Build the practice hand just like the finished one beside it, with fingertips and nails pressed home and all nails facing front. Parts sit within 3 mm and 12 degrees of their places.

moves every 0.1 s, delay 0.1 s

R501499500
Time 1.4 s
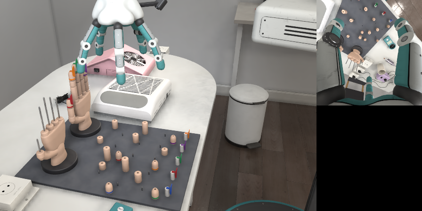C530 R479569420500600500448500414158t500410647i585472647m553573647r447573647l415472647e553440440

Ri502499499l498499499
Ri510497495l490497495
R502499501i519494489l481494489
Ri518494489l482494489
Ri516495489l484495489
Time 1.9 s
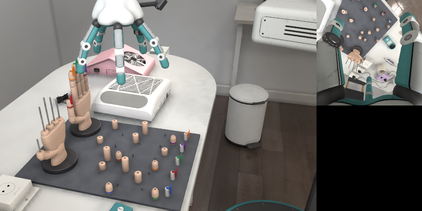C530 R479570420500600500448500414158t500410647i598468640m553573647r447573647l402468640e553440440

Ri512496491l488496491
hold
hold
hold
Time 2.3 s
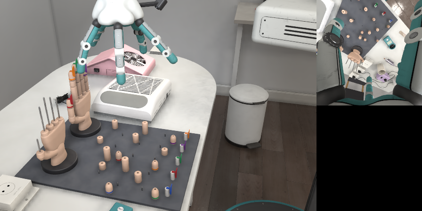C530 R479570420500600500448500414158t500410647i612463629m553573647r447573647l388463629e553440440

R501501500
R501505500e499507499
R502512500e500514500
R502518501e500520500
R501523501e498523499
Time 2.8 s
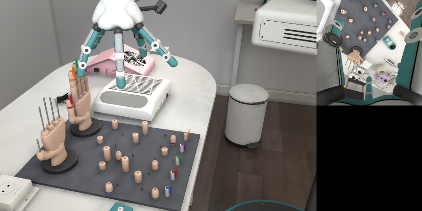C530 R479573420500600500448500414158t500410647i613463629m553573647r447573647l387463629e553443440

R501525500e497524499
R501522500e498522499
R502520500e499521499
R502519501e500520500
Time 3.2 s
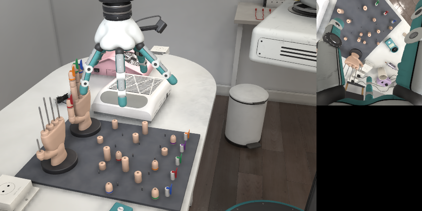C530 R478583420500600500448500414158t500410647i613463629m553573647r447573647l387463629e552453440

R502519501e500521500
R501520501e499522499
R501520500e499521499
R501518500e500520499
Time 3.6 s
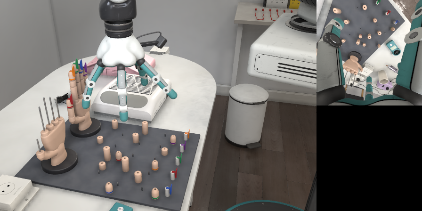C530 R479593420500600500448500414158t500410647i613463629m553573647r447573647l387463629e552462440

R501518500e500520499
R502519501e500520500
R502519501e500520500
R501515500e502519500
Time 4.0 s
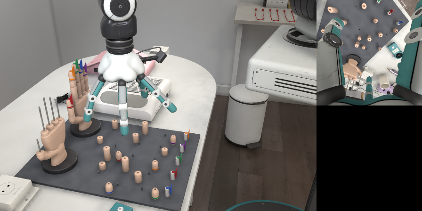C530 R479601420500600500448500414158t500410647i613463629m553573647r447573647l387463629e552470440

R501509500e503515500
hold
hold
hold
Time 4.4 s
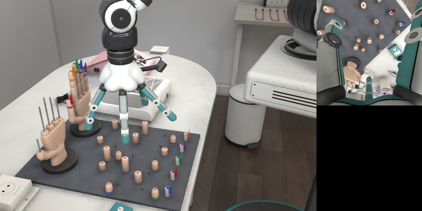C530 R479606420500600500448500414158t500410647i613463629m553573647r447573647l387463629e553476440

hold
hold
R501493501t500502500m499498500r501498500
R502487503500498500500t500506500m497496500r503496500
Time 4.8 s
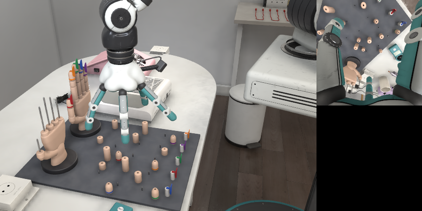C530 R479606420500600500448500414158t500410647i613463629m553573647r447573647l387463629e553476440

R502487508500494500500t500509500m495493500r505493500
R503492513500490500500t500510500m494492500r506492500
R502498515500488500500t500510500m494492500r506492500
R502503516500487500500t500507500m494492500r506492500
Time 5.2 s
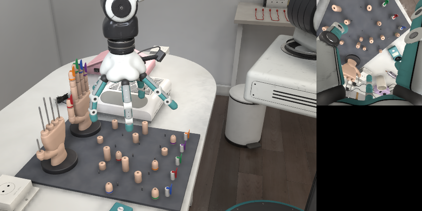C530 R479602424500600500458500409142t500421647i613463629m547564647r453564647l387463629e556474442

R503508516500487500500t500505500m494492500r506492500
R503509516500487501500t500505500m494491500r506491500
R503510516500486501500t500506500m494491500r506491500
R503510516500486500500t500507500m493491500r507491500
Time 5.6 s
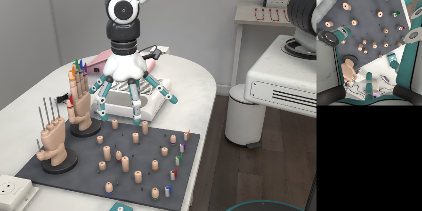C530 R480605430500600500477500403120t500429647i613463629m539554647r461554647l387463629e555474444

R503510515500487500500t500508500m493491500r507491500
R503510514500487500500t500508500m493491500r507491500
R503510513500487500500t500508500m493491500r507491500
R503511513500487500500t500508500m493491500r507491500
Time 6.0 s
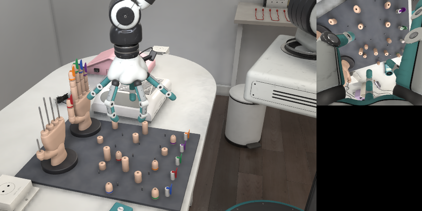C530 R481610437500600499498499400096t500439647i613463629m531543647r469543647l387463629e553475447

R503512513501487500500t500508500m493491500r507491500
R502512513501486501500t500509500m493490500r507490500
R502512513500486501500t500510500m493490500r507490500
R502513514500487500500t500511500m493490500r507490500
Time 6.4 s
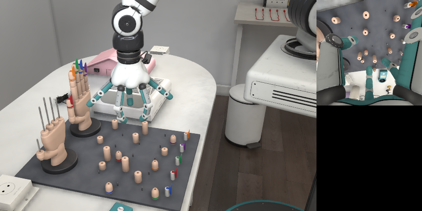C530 R481616442500600500519500402070t500449647i613463629m523532647r477532647l387463629e550477448

R502514513500487500500t500511499m493490499r507490499
R502514512500487500500t500511499m496495499r504495499
R502513511500487500500t500511500m496495500r504495500
R502513510500487501500t500511500m498497500r502497500
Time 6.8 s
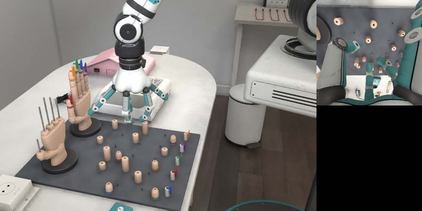C530 R482622448501600500538500408046t500463646i613463629m516523647r484523647l387463629e546480451

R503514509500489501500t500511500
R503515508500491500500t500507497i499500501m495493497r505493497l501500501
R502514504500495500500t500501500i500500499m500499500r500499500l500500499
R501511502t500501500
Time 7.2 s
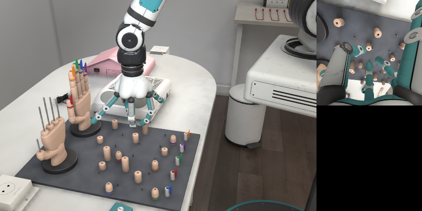C530 R482629451500600499552499415030t500475645i613463629m513518646r487518646l387463629e542483452

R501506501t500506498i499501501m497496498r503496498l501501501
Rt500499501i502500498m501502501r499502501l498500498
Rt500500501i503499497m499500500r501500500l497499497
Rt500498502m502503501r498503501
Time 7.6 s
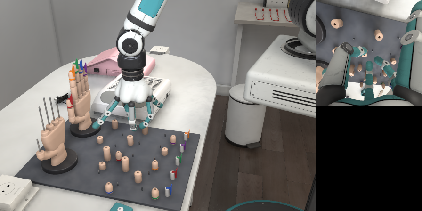C530 R482632452500600500553500415028t500476645i609465633m513517646r487517646l391465633e540485453

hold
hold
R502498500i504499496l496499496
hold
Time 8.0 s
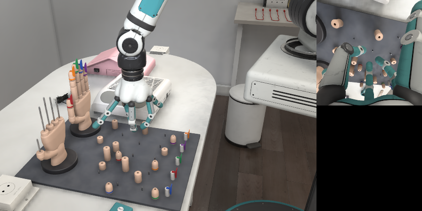C530 R482631452500600500552500415032t500476647i609464632m514519646r486519646l391464632e540485453

hold
hold
R501493500500503500500
R500488499500507500500
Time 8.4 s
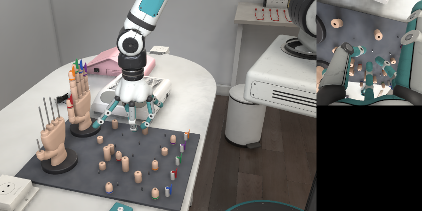C530 R482631451500600500552500415032t500476647i610465632m514519646r486519646l390465632e540485452

R498489498500512500500
R497492498500516500500
R497494497500518500500
R497495497500518500500
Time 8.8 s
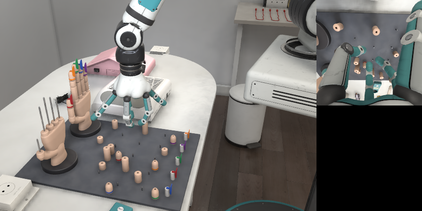C530 R481627451500600500534500406032t500476647i610465632m514519646r486519646l390465632e542483452

R496495497500518500500
R496495497500518500500
R497496496500518500500
R497497497500518501500
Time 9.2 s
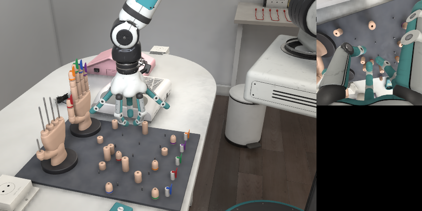C530 R479625449500600500507500400032t500476647i610465632m514519646r486519646l390465632e543483451

R496497497500518501500
R496497496500517500500
R496498495500517500500
R496498496500518500500
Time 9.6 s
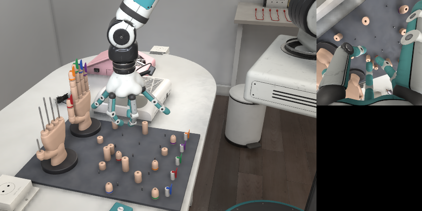C530 R477624447500600500479500402032t500476647i610465632m514519646r486519646l390465632e542483451

R497498496500518500500
R497499496500518500500
R497499496500518500500
R496498496500518500500
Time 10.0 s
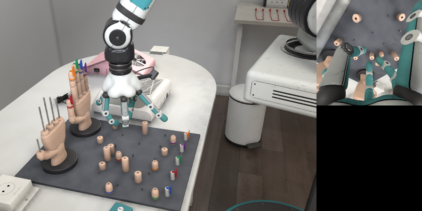C530 R475624445500600500453500412032t500476647i610465632m514519646r486519646l390465632e541484450

R496498496500518501500
R496499497500518501500
R496499496499518500500
R496499496499518500500
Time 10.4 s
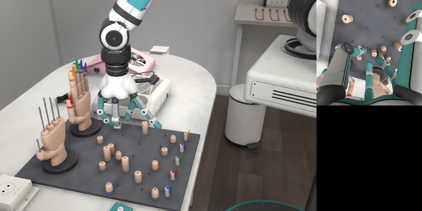C530 R472624444500600500431500428032t500476647i610465632m514519646r486519646l390465632e540485449

R497500496500517500500
R497500496500517500500
R497500496500518500500
R496500497500518500500
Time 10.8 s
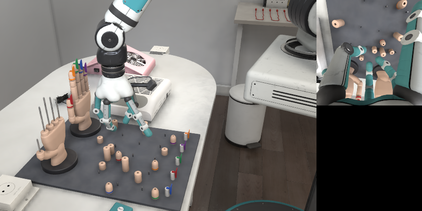C530 R470624442500600500414500449032t500476647i610465632m514519646r486519646l390465632e539486448

R496501497500518500500
R496501496500518501500
R497501497500518501500
R497502497500518500500
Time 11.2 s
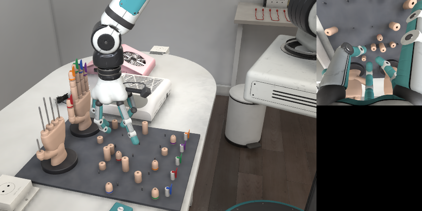C530 R468625440500600500403500475032t500476647i610465632m514519646r486519646l390465632e538488447

R497503497500518500500
R497503497500518500500
R497504498500517500500
R498506498500516500500
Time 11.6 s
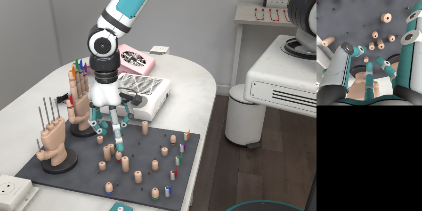C530 R466627439500600500400500503032t500476647i610465632m514519646r486519646l390465632e536489446

R499509498500511501500
R500510499500506501500
R501507500
hold
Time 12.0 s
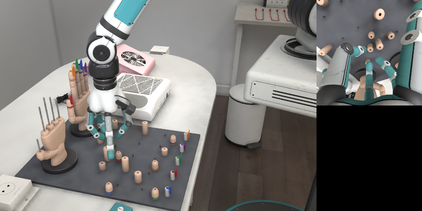C530 R465631438500600501402500518032t500476647i610465632m514519646r486519646l390465632e533492446

hold
hold
R501504499
R501509498
R501514499
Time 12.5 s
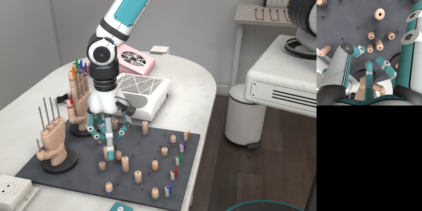C530 R465632438500600501402500517032t500476647i610465632m514519646r486519646l390465632e533493445

R502515500t500502500i503499497m499499500r501499500l497499497
R502513500t500505500m498496500r502496500
R501509500t500505500
R501504500t500505500m497496500r503496500
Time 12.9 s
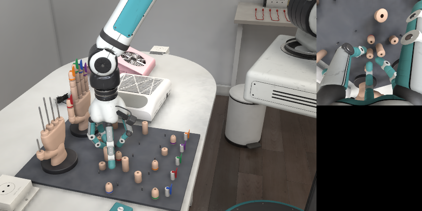C530 R466639437500600501402500517029t500478647i610465632m513518646r487518646l390465632e530497445

Rt500505500m497496500r503496500
Rt500505500m497496500r503496500
Rt500505500m497496500r503496500
Rt500505500m497496500r503496500
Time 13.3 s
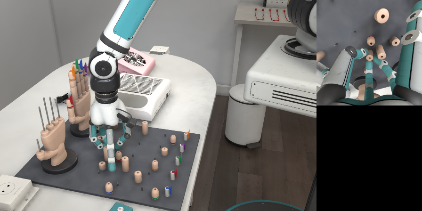C530 R466640437500600501402500517017t500484647i610465632m510514647r490514647l390465632e529498445

R501496500t500508495m495494496r504494496
R501488501t500519487i500499500m489486489r511486489l500499500
R500477501t500528478i497501503m484478481r516478481l503501503
R498463499t500528479i494502504m484478481r516478481l505502504
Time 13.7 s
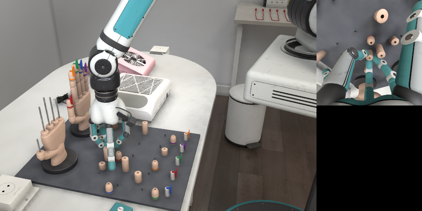C530 R466638437500600501402500517013t500487646i609465632m509512647r491512647l391465633e530496445

R496453497500501500500t500526479i493502505l507502505
R492449494t500526480i494502505m483479481l506502505
R487450490500502499500i494502504l506502504
R482452486500503499500i494502504l506502504
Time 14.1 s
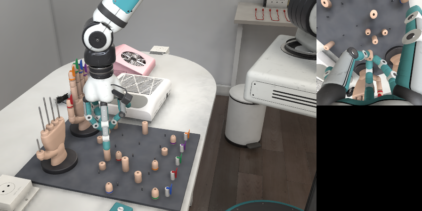C530 R463620436499600501402499518011t500488645i603466638m509512646r491512646l397467638e538487445

R478454483
R474457481500502500500t500525481i495502503m483479480l504501503
R470461480
R466467477499502500500
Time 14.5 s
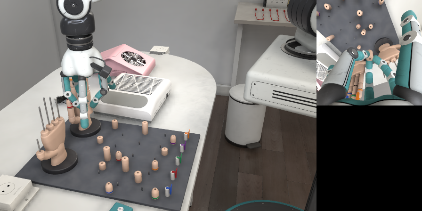C530 R453599429500600501402500522011t500488645i596469642m509512646r491512646l403468642e540486443

R463473474499502500500i497501501r517479481l497499498
R461482473500502500500
R463493475500502501500i498501501m482479481
R469509479500502501500i497501501
